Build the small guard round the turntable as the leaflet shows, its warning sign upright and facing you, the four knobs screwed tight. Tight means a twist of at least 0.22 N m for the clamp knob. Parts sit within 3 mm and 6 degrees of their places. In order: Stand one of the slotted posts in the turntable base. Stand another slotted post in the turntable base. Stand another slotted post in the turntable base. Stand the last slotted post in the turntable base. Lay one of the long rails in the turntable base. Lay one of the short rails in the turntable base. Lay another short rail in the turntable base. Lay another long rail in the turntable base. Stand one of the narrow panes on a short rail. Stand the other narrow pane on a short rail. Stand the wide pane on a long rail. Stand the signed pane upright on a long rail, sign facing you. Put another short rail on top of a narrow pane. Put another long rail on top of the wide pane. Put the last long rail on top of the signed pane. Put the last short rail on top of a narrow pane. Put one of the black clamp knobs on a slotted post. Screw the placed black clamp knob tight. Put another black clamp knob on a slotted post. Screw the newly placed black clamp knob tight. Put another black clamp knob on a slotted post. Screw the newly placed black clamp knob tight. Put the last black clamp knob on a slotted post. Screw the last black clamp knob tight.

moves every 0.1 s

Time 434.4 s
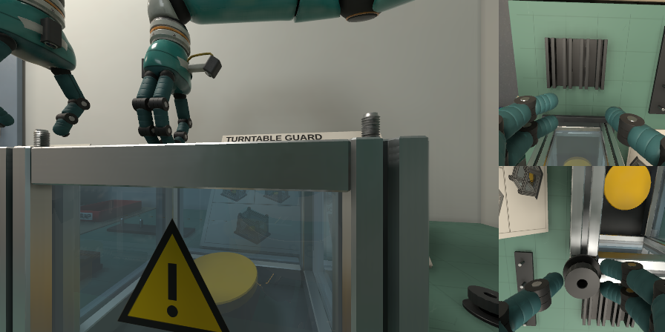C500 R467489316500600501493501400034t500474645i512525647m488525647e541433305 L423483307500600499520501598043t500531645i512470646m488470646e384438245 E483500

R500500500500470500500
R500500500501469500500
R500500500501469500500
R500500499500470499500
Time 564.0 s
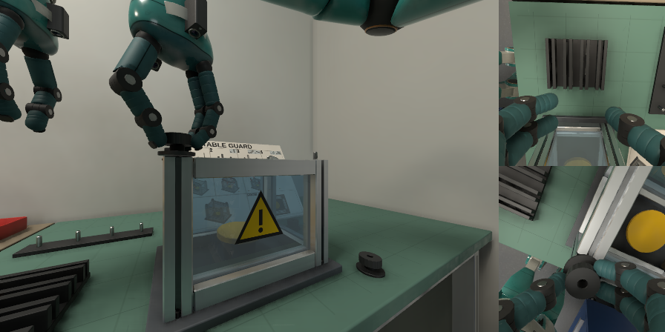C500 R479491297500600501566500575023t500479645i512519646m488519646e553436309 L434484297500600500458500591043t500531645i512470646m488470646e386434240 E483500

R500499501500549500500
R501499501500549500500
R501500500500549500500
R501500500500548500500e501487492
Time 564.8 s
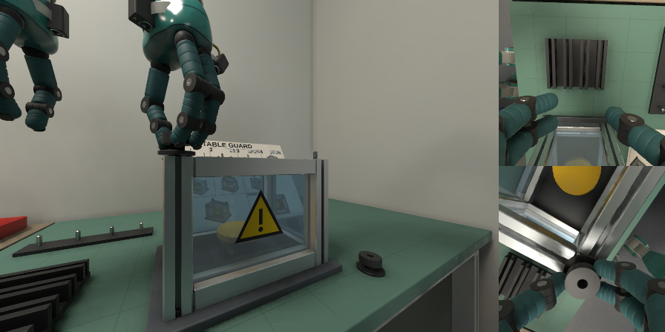C501 R482491298500600501581500441023t500479646i512519646m488519646e556426304 L436485297500600500458500591043t500531645i512470646m488470646e389435241 E483500

R501499500500548500500e500487490
R501500499500549500500e500487490
R501500499500549500500e499486490
R501500499500548500500e499487490
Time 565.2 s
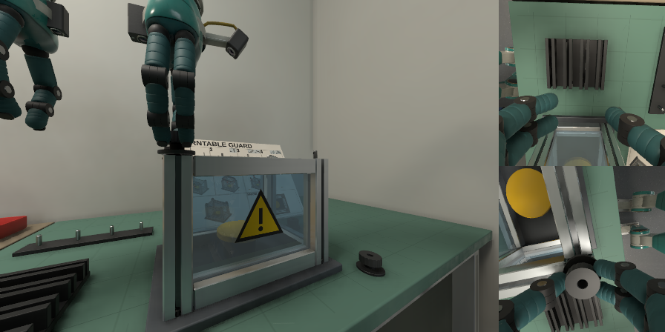C501 R482491298500600501521501402023t500479645i512519646m488519646e556420299 L436485297500600500458500591043t500531645i512470646m488470646e389435241 E483500

R501500499500548500500e498487489
R501500499500548500500e499492492
R500499500500548500500e500496496
R500499500500549500500
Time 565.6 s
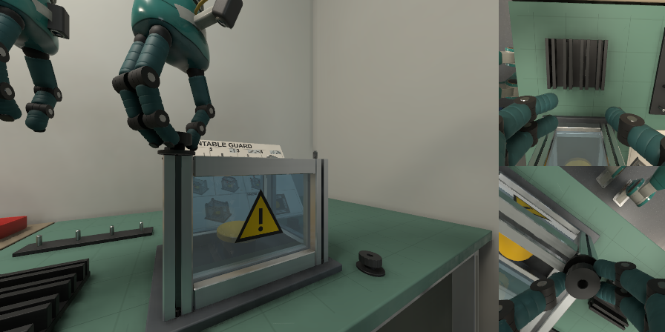C501 R482491298501600500450501413023t500479645i512519646m488519646e555417296 L436485297500600500458501591043t500531645i512470646m488470646e389435241 E483500

R500499499500548500500
R500499499501539501500
R500499499501528501500
R499499500500516500500
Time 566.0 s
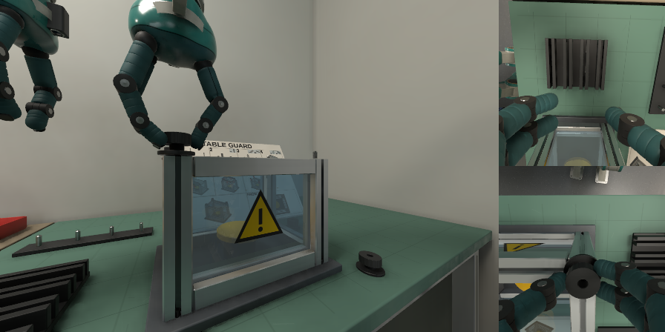C501 R482491298500600501413501452023t500479645i512519646m488519646e554413292 L436485297500600500458500591043t500531645i512470646m488470646e388435241 E483500

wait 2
Rt500509497i500493498m500494498
Rt500504499i500497499m500498499
Rt500499500i500501500m500501500
Rt500498500i500502500m500502500
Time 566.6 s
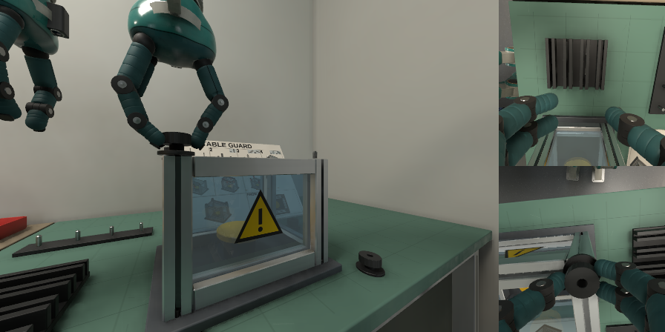C501 R482491298500600501409501460026t500477646i512520647m488520646e554412292 L436485297500600500458500591043t500531645i512470646m488470646e388435241 E483500

R500500500t500497500i500503500m500503500
Rt500497500i500504500m500505500
Rt500496499i500506500m500506500
hold
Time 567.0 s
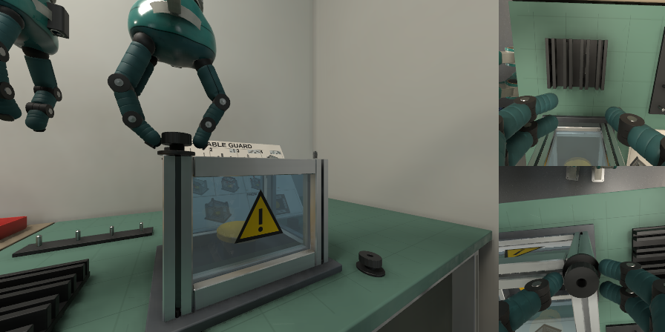C501 R482491298500600501409501460035t500473646i512525647m488525646e554412292 L436485297500600500458500591043t500531645i512470646m488470646e388435241 E483500

Rt500498500
hold
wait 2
R500500499500499500500
R500500499500491500500
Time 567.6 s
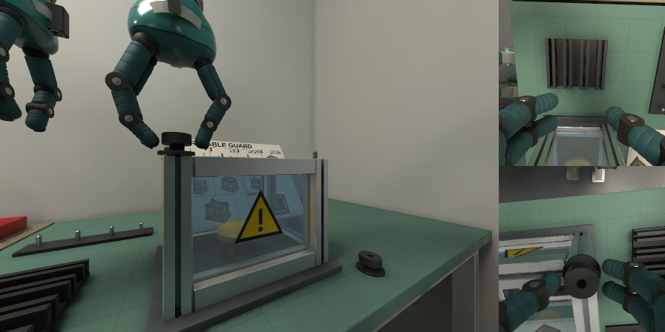C501 R482491298500600501409501459038t500472646i512527647m488527646e554412292 L436485297500600500458500591043t500531645i512470646m488470646e388435241 E483500

R500500500500479500500
R501500501500465500500
R500500501500454500500
R500500500500450499500
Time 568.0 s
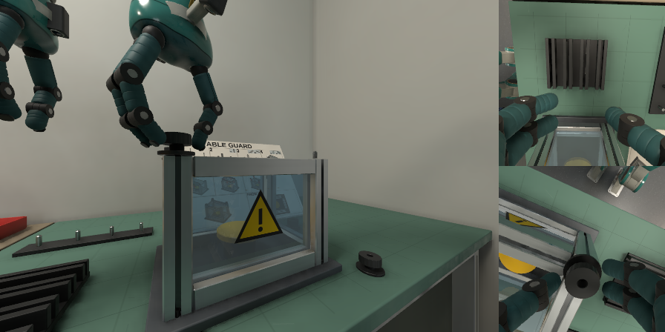C501 R482491298500600501447501415038t500472646i512527647m488527646e555417296 L436485297500600500458500591043t500531645i512470646m488470646e388435241 E483500

R500500500500449499500e502512511
R500500500500448500500e502512510
R500500500500448500500e502513511
R501501500500449499500e501514511
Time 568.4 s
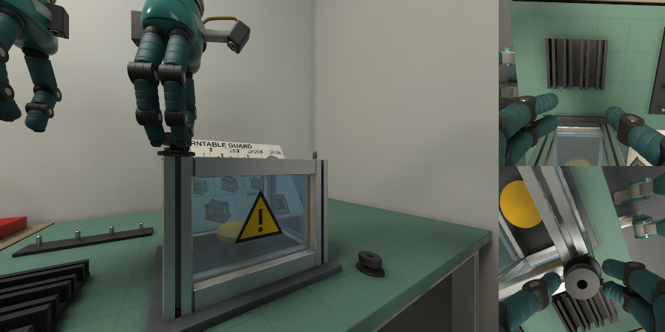C500 R479490297500600501522501402038t500472646i512527647m488527646e553421300 L434484297500600500458500591043t500531645i512470646m488470646e385434240 E483500

R500500500500449500500e501513509
R500501500499448500500e501514509
R500499499500448499500
R500499500500448500500
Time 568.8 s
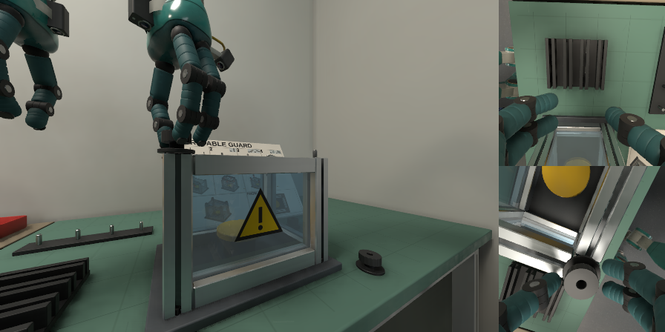C501 R482491298500600501584500446038t500472646i512527647m488527646e557428305 L436484297500600500458500591043t500531645i512470646m488470646e388435241 E483500

R500500500500448500500
R500501501500449500500e499512507
R500501500500448499500e498510506
R500500500500448500500e498511506
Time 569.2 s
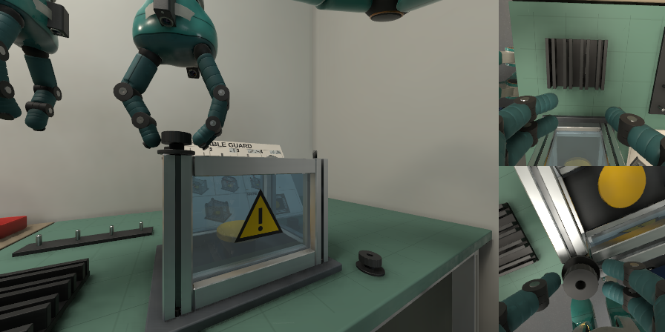C501 R483491298500600501598500521038t500472646i512527647m488527646e556434308 L436484297500600500458500591043t500531645i512470646m488470646e388435241 E483500

R500499500500448500500
R500501500500449499500
R499500499500449500500
R500501499500448500500e498511505
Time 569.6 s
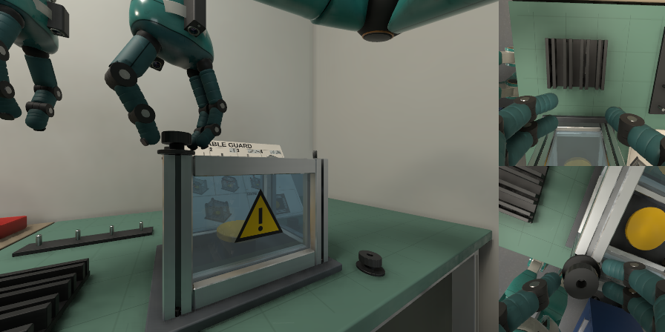C501 R482491298500600500555500584038t500472646i512527647m488527646e555439311 L436485297500600500458500591043t500531645i512470646m488470646e388435241 E483500

R501500500500448500500e498510504
R500499500500448500500e498510504
R500501500500448499500e497512505
R500498500500448500500e497509503
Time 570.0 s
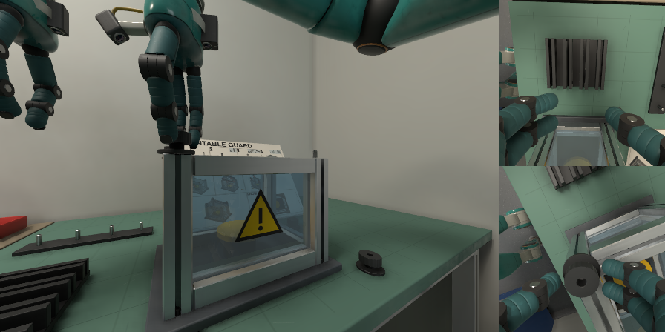C501 R482491298500600500479499598038t500472646i512527647m488527646e555444313 L436484297500600500458500591043t500531645i512470646m488470646e388435241 E483500

R500501500500449499500e497512504 Le499502501
R500501500500449499500e496512504
R500499500500449500500e497508502
R500501500500458500500e500500500
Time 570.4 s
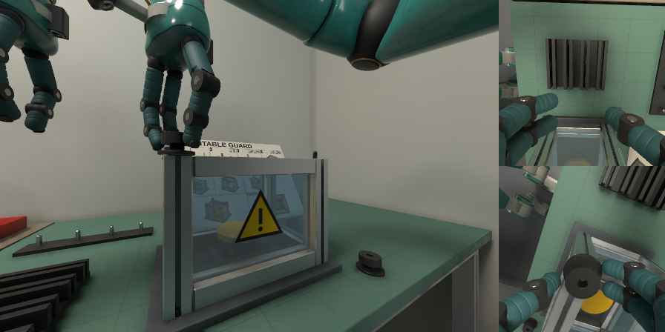C501 R482491298500600500418500557038t500472646i512527647m488527646e553449315 L436485297500600500458500591043t500531645i512470646m488470646e388436241 E483500

R500498500500469500500e501493498
R501503500499483499500
R500499500500494500500
hold
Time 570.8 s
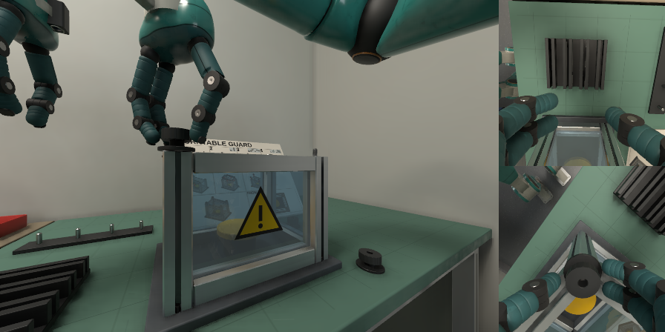C501 R482490298500600500407500538038t500472646i512527647m488527646e554447314 L436484297500600500458500591043t500531645i512470646m488470646e388436241 E483500

R500500500
Rt500504500i500497500m500498501
Rt500506500i500495500m500496501
Ri500495500m500496500
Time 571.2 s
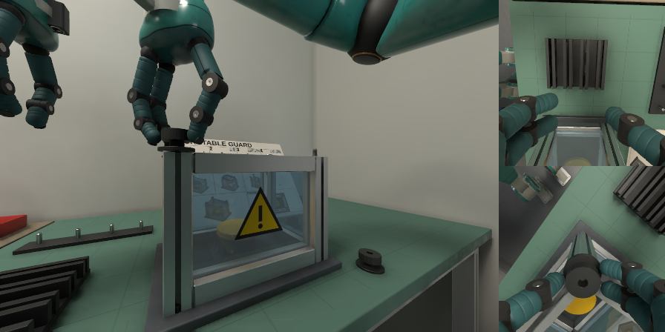C501 R482490298500600500407500538031t500476646i512524647m488524647e554447314 L436484297500600500458500591043t500531645i512470646m488470646e388436241 E483500

Rt500506500i500495500m500494500
Rt500506500i500495500m500494500
Rt500501500i500495500m500495500
Rt500502499i500499499m500499499
Rt500506498i500496499m500497499
R500500500500501500500t500511496i500494498m500494498
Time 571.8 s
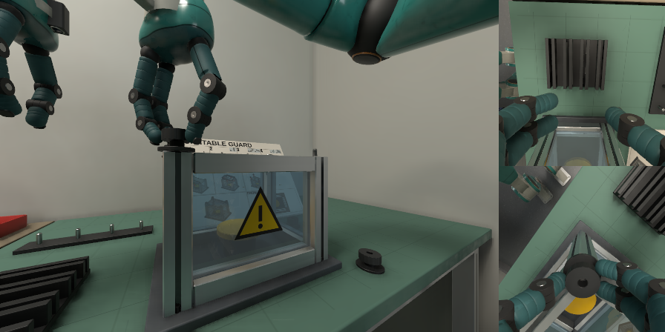C501 R482490298500600500407500538026t500478646i512521647m488520647e554447314 L436484297500600500458500591043t500531645i512470646m488470646e388436241 E483500

R500500500500506500500t500514495i500491497m500492497
R499500500500512500500
R499500500500519500500t500512496
R499500500500525500500
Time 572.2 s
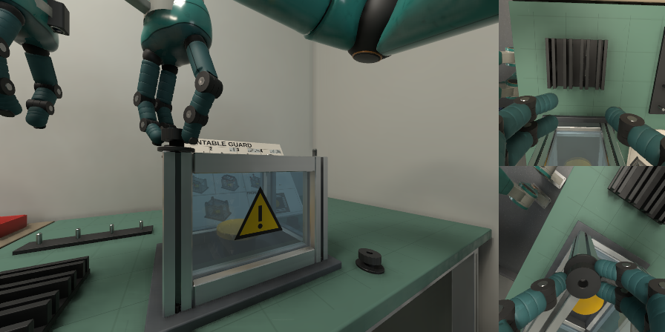C501 R482490298501600500415500553023t500479645i512520646m488519646e554446314 L436484297500600500458500591043t500531645i512470646m488470646e388436241 E483500

R500500500500528500500e503491497
R500500501500529500500
R499500501501529501500
R500500501501529501500
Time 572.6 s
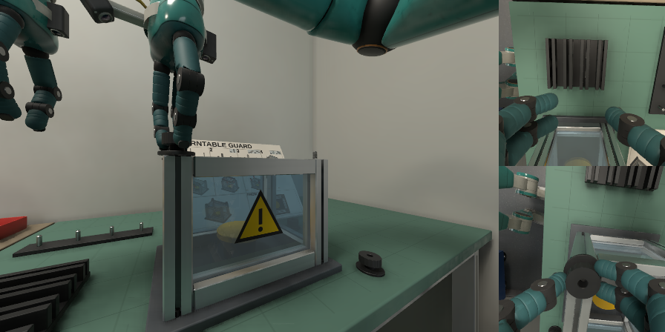C501 R482491298500600500446500584023t500479645i512519646m488519646e555444313 L436485297500600500458501591043t500531645i512470646m488470646e388436241 E483500

R500500501500528500500
R500500501500528500500
R500500501500529500500
R500499501500529500500e502490496
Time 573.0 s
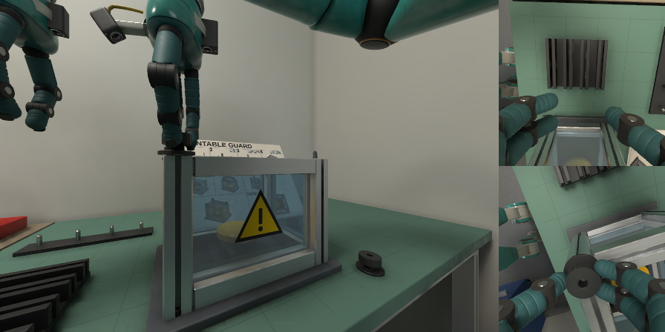C501 R482491298500600500486500599023t500479645i512520646m488519646e555442312 L436485297500600500458500591043t500531645i512470646m488470646e388436241 E483500

R500500502500529500500
R500500501500529500500
R500500501500529500500
R500499502501529500500
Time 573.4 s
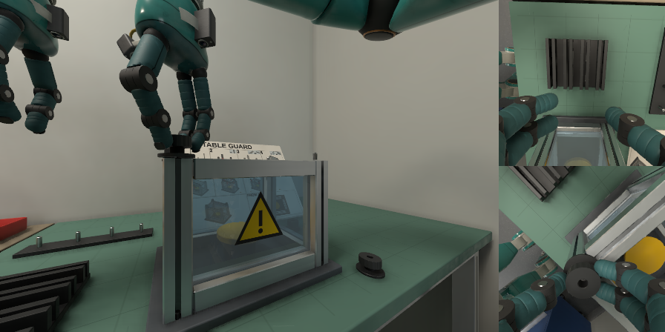C500 R479491297500600500529500596023t500479646i512519646m488519646e553438310 L434485297500600500458501591043t500531645i512470646m488470646e385435240 E483500

R500499502501529500500
R500500501500529500500e502492496
R501500501500529500500e503490495
R501499501500529500500
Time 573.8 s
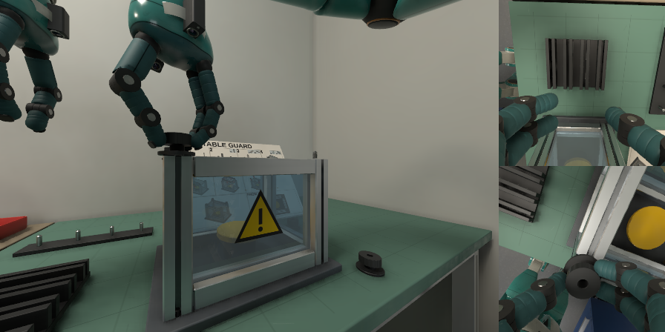C501 R482492298500600500563500578023t500479646i512519646m488519646e556435309 L436485297500600500458501591043t500531645i512470646m488470646e388436241 E483500

R501499501501528500500
R501500501501528500500
R501500501500529500500
R502500501500529500500
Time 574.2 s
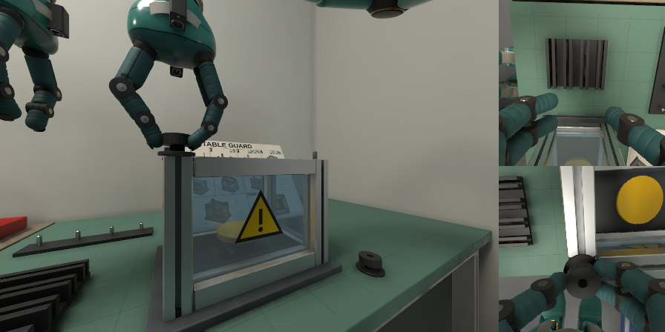C500 R479491297500600500592500539023t500479646i512519646m488519646e553432307 L434484297500600500458500591043t500531645i512470646m488470646e385435241 E483500

R502500501500529500500
R502499501500529500500e501490494
R502499501500529500500
R501500500500528500500
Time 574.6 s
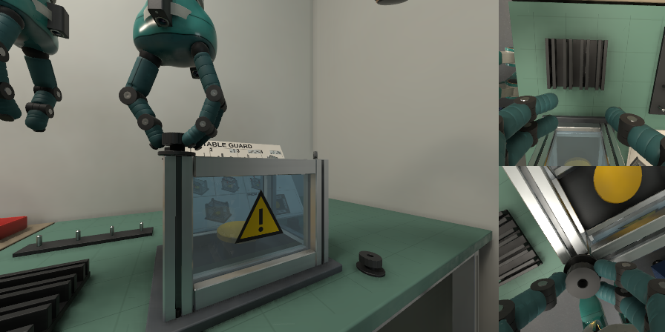C501 R482491298499600500600501496023t500479646i512519646m488519646e557429306 L436485297500600500458500591043t500531645i512470646m488470646e388436241 E483500

R501500500500528499500
R502500500500529499500
R502500500500529500500
R502499500500529500500e501490493
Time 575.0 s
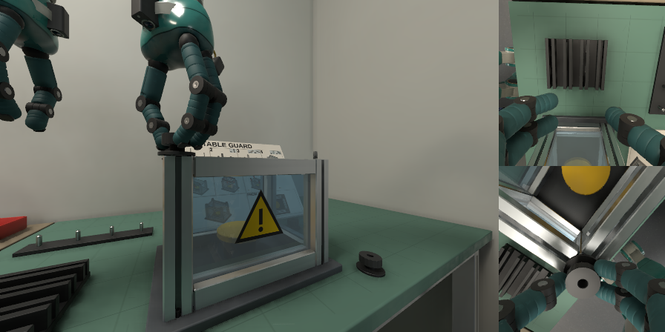C501 R482492298500600501589501455023t500479646i512519646m488519646e557427304 L436485297500600500458500591043t500531645i512470646m488470646e388436241 E483500

R502499500500529500500
R502500500500528500500
R502500500500528500500
R501499500500529499500
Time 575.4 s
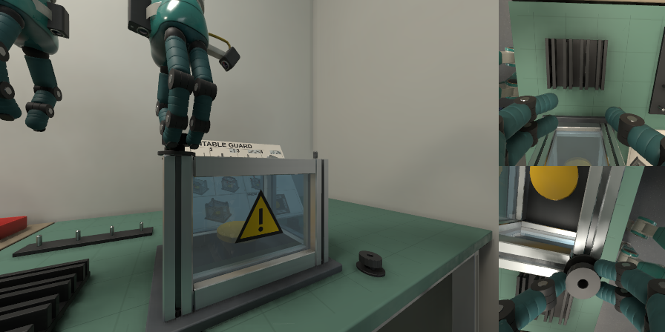C501 R482492298499600501562501421023t500479646i512519646m488519646e557423301 L436485297500600500458500591043t500531645i512470646m488470646e388436241 E483500

R501499500500529499500
R501499499500529500500e499490492
R501499499500529500500e499489491
R501499499500529500500
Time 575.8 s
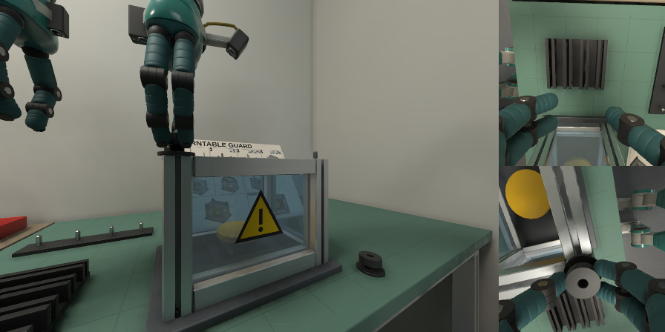C501 R482492298500600501522501403023t500479646i512519646m488519646e556419298 L436485297500600500458500591043t500531645i512470646m488470646e388436241 E483500

R501499499500528500500
R501499499500528500500
R500499499500522500500
R500500500500500500500
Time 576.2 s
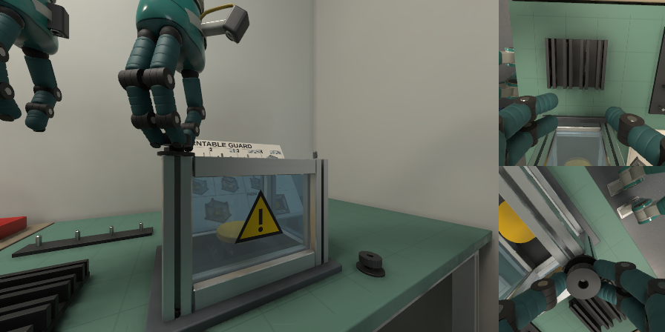C500 R479490297500600501484501401023t500479646i512518646m488520646e552415295 L434484297500600500458500591043t500531645i512470646m488470646e385435240 E483500

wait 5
Rt500518492i500488496m500487496
Rt500526488i500483493m500481494
Ri500482493m500481493
hold
hold
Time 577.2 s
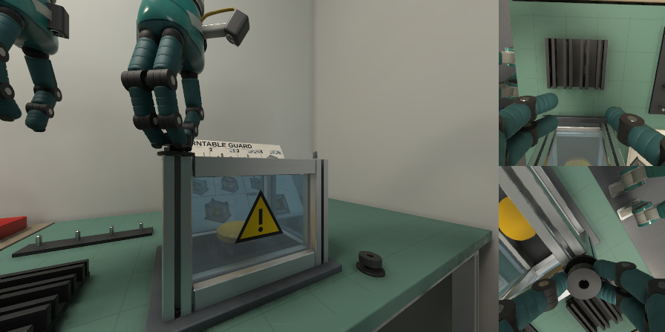C500 R479491297500600501491501400022t500480645i512519646m488519646e552416296 L434484297500600500458500591043t500531645i512470646m488470646e385435240 E483500

R500499499500503500500
R500499499500505500500
R500499499500505500500
R500499499500506500500
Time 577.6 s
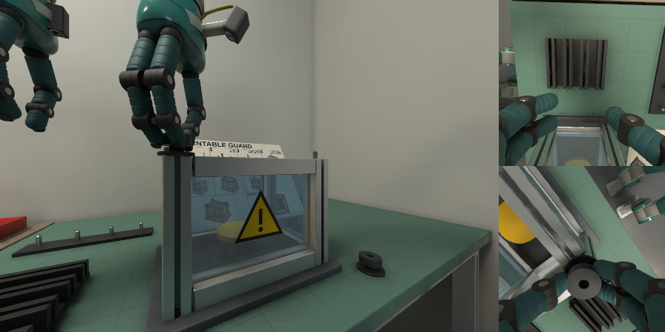C501 R482492298500600501485501401022t500480645i512518646m488519646e555417296 L436485297500600500458500591043t500531645i512470646m488470646e388436241 E483500

R500499499500506500500
R500499499500506500500
hold
R500499500500503500500
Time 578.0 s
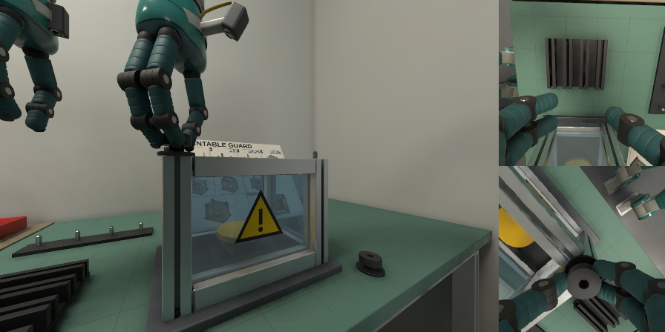C500 R480491297500600501480501402022t500480645i512518646m488519646e552415295 L434484297500600500458500591043t500531645i512470646m488470646e385435240 E483500

R500500500500500500500
hold
hold
hold
hold
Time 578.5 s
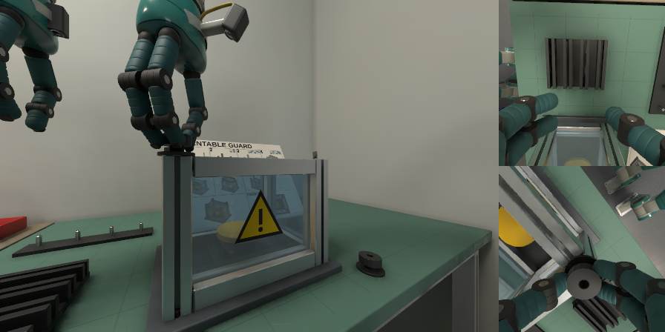C500 R480491297500600500481500402022t500480645i512518646m488519646e552416295 L434484297500600500458500591043t500531645i512470646m488470646e385435240 E483500

R500500499500503500500
R500500499500505500500
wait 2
Rt500520492i500487495m500485495
Rt500507498i500495499m500495499
Rt500499500i500501500m500501500
Rt500498500i500502500m500502500
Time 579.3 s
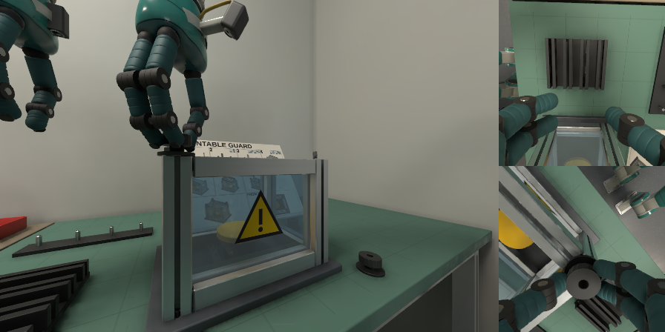C500 R480491297500600500477500403024t500479646i512519646m488520647e552415295 L434484297500600500458500591043t500531645i512470646m488470646e385435240 E483500

R500500500t500497500i500504500m500503500
Rt500497500i500504500m500504500
Rt500491499i500510500m500508500
Rt500493500i500508500
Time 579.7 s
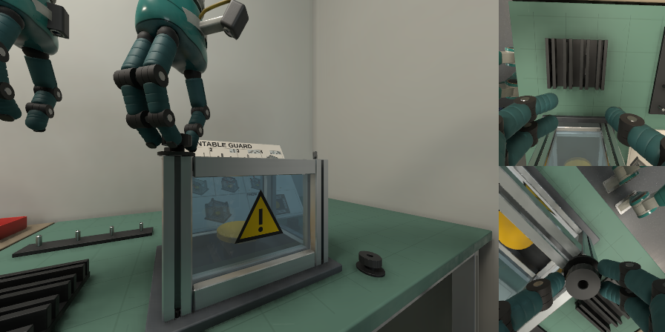C500 R480491297500600500477500403034t500474646i512524646m488525647e552415295 L434484297500600500458500591043t500531645i512470646m488470646e385435240 E483500

hold
hold
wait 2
R500499500
R500495500
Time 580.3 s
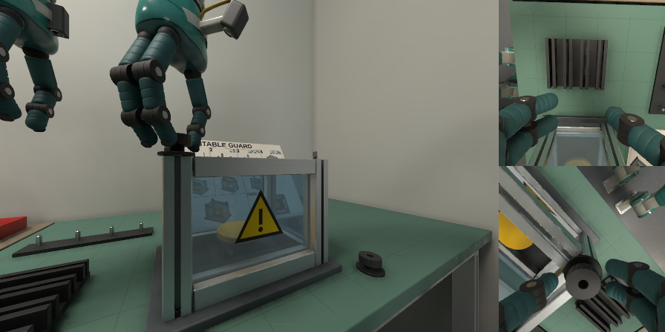C500 R480490297500600500476500403044t500469646i512530646m488530647e552415295 L434484297500600500458500591043t500531645i512470646m488470646e385435240 E483500

R500490500e503502502
R500484500e504504504
R501480501
R503478504500498500500
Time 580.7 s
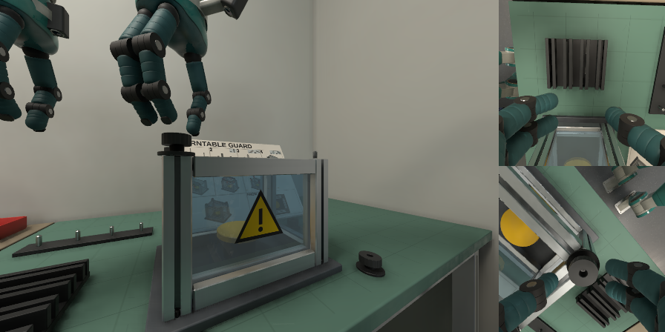C501 R483485298500600500477500403044t500469646i512530646m488530647e557417296 L436485297500600500458500591043t500531645i512470646m488470646e388436241 E483500

R506479508500494500500
R513486516500489500500
R518494524500484500500
R521499528500482500500
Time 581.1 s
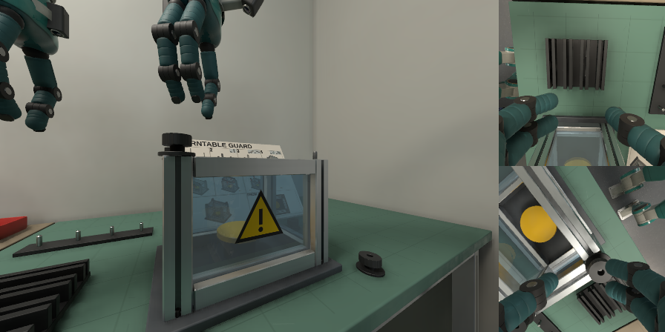C500 R485478304500600500492500400044t500469646i512530646m488530647e560417297 L434484297500600500458500591043t500531645i512470646m488470646e385435241 E483500

R521501528500481499500
R520501527500481499500
R520501527500481500500
R521500527500481500500
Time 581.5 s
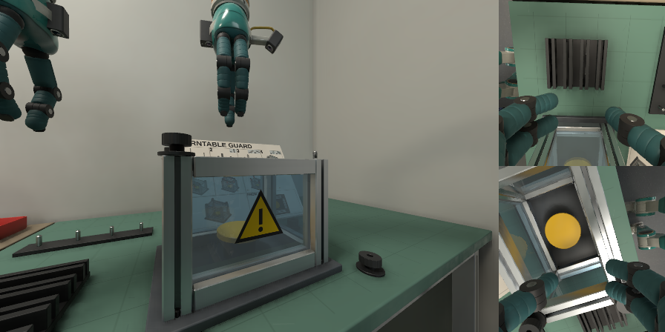C501 R497479317500600500521500402044t500469646i512530646m488530647e570424301 L436485297500600500458500591043t500531645i512470646m488470646e388436241 E483500

R521500528501481500500
R521500527501481500500
R521500526500481500500e512506502
R522500526500481500500e511503499
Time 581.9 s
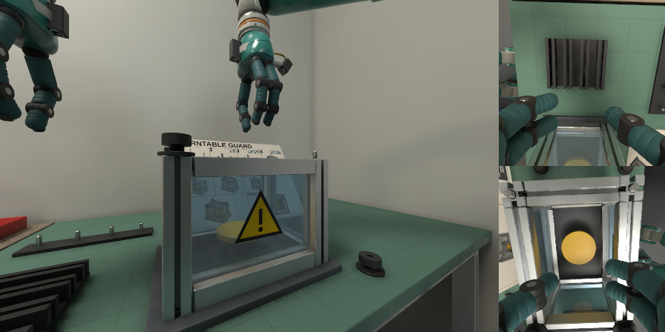C500 R503478328500600500548500412044t500469646i512530646m488530647e573427302 L434484297500600500458500591043t500531645i512470646m488470646e385435240 E483500

R522500527500481500500e510505500
R523500528500482499500
R523499528501481499500
R522501528501481500500
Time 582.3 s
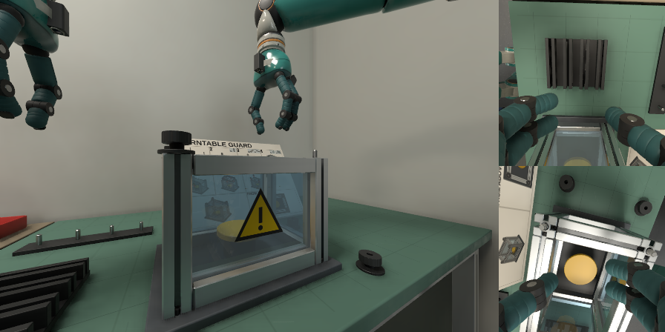C501 R515478339500600500568500427044t500469646i512530646m488530647e580430304 L436484297500600500458500591043t500531645i512470646m488470646e388436241 E483500

R521500528500481500500
R521499529500481500500
R521499529500481500500
R522501529501481500500
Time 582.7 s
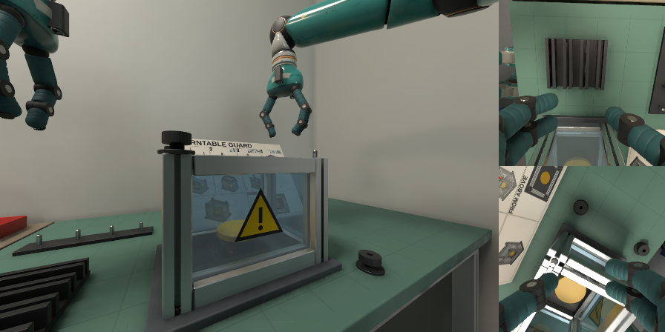C501 R526478354500600500588500452044t500469646i512530646m488530647e581435306 L436485297500600500458500591043t500531645i512470646m488470646e388436241 E483500

R520502527501482500500
R517507523500484500500
R514513519500487499500
R510521513501490499500
